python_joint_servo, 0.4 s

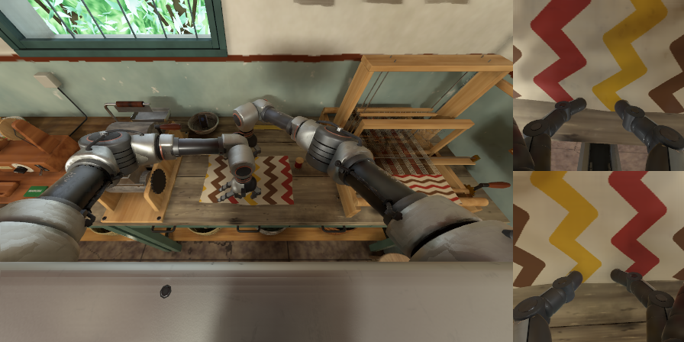R joints 68 -7 -79 32 -113 79 129, 641 42 915, 0 0 -100, 0 100 0, 33, tips 0 -28 145, 23 103 129, 0 22 147, -23 102 129. L joints 68 21 -95 97 -112 80 -11, 429 45 915, 0 0 -100, 0 -100 0, 33, tips 0 29 145, 23 -103 129, 0 -22 147, -23 -103 129. Torso joints 839. Base. Head 0 56. Camera 122 0 1557, 56 0 -83, 0 -100 0
right.servo_j([1.187, -0.114, -1.373, 0.560, -1.974, 1.372, 2.252])
right.gripper.move(0.033)
right.move_thumb(0.000, -0.028, 0.145)
right.move_index(0.023, 0.103, 0.129)
right.move_middle(0.000, 0.022, 0.147)
right.move_ring(-0.023, 0.102, 0.129)
left.servo_j([1.185, 0.374, -1.663, 1.693, -1.958, 1.395, -0.200])
left.gripper.move(0.033)
left.move_thumb(0.000, 0.029, 0.145)
left.move_index(0.023, -0.103, 0.129)
left.move_middle(0.000, -0.022, 0.147)
left.move_ring(-0.023, -0.103, 0.129)
torso.move(0.839)
base.move(0.000, 0.000, 0.000)
head.move(0.000, 0.977)

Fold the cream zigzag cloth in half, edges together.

right.servo_j([1.174, -0.122, -1.375, 0.536, -1.979, 1.348, 2.238])
right.gripper.move(0.018)
right.move_thumb(0.000, -0.023, 0.144)
right.move_middle(0.000, 0.016, 0.145)
right.move_ring(-0.023, 0.102, 0.130)
left.servo_j([1.169, 0.372, -1.672, 1.678, -1.976, 1.376, -0.205])
left.gripper.move(0.012)
left.move_thumb(0.000, 0.016, 0.142)
left.move_index(0.023, -0.099, 0.132)
left.move_middle(0.000, -0.006, 0.141)
left.move_ring(-0.023, -0.099, 0.132)
